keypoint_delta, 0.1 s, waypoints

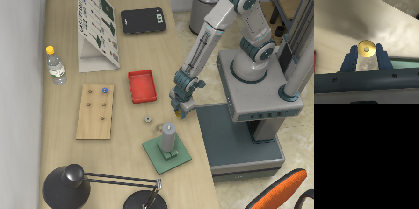R 121 1285 808, -3 100 -1, 59 1 -80, 34. Camera 1341, 2 83 55, 100 -2 0

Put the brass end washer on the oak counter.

R497544500527501475487500529
